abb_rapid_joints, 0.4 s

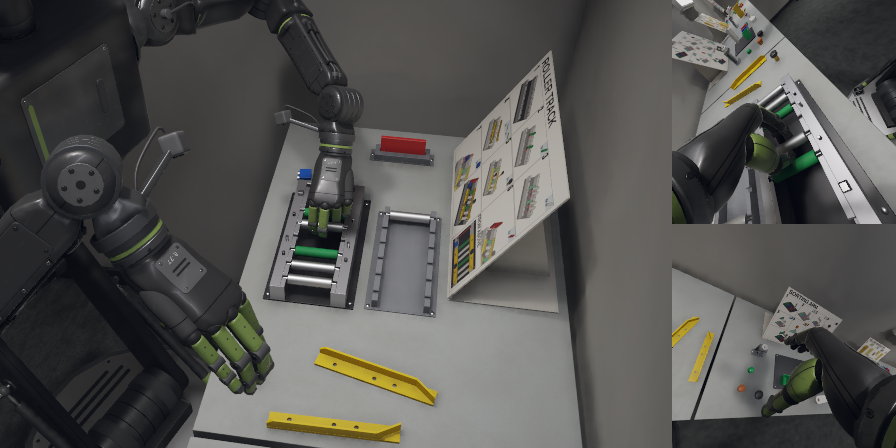R joints 82 49 -48 112 -115 104 -131, 487 -229 373, 0 0 -100, 100 0 0, 96, tips 15 -12 123, 21 106 124, 4 106 125, -13 107 122, -28 104 102. L joints 16 76 -43 114 97 -45 -52, 336 278 43, -2 -1 -100, -34 94 0, 16, tips 15 -31 124, 24 -62 125, 7 -62 126, -10 -42 56, -22 -42 50. Torso joints 460. Base. Camera 807 -580 991, -33 64 -70, 88 47 1
T_ROB_R: MoveAbsJ [81.5,49.2,-48.1,112.3,-114.7,103.8,-130.7], vmax, fine, tool0;
T_ROB_R: g_MoveTo 96.0;
T_ROB_R: Set_thumb [15.0,-11.9,123.1];
T_ROB_R: Set_index [21.1,105.6,124.2];
T_ROB_R: Set_middle [3.9,106.2,125.3];
T_ROB_R: Set_ring [-12.5,106.7,121.6];
T_ROB_R: Set_little [-28.2,104.4,102.2];
T_ROB_L: MoveAbsJ [15.7,76.2,-43.0,113.6,96.9,-44.9,-52.2], vmax, fine, tool0;
T_ROB_L: g_MoveTo 15.9;
T_ROB_L: Set_thumb [14.8,-30.9,124.2];
T_ROB_L: Set_index [23.6,-61.7,125.3];
T_ROB_L: Set_middle [6.7,-62.0,125.5];
T_ROB_L: Set_ring [-9.9,-42.4,56.2];
T_ROB_L: Set_little [-22.0,-42.1,50.5];
Set_torso [460.3];
Set_base [0.0,0.0,0.0];

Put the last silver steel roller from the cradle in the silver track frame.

T_ROB_R: MoveAbsJ [81.6,49.2,-48.1,112.2,-114.7,103.8,-130.7], vmax, fine, tool0;
T_ROB_L: MoveAbsJ [20.9,77.1,-40.9,109.8,103.1,-51.4,-55.5], vmax, fine, tool0;
T_ROB_L: g_MoveTo 20.0;
T_ROB_L: Set_thumb [14.8,-29.1,124.1];
T_ROB_L: Set_index [23.4,-63.7,125.4];
T_ROB_L: Set_middle [6.6,-64.2,125.4];
T_ROB_L: Set_ring [-9.8,-41.0,60.1];
T_ROB_L: Set_little [-22.0,-40.6,53.4];
Set_base [0.0,-0.1,0.0];
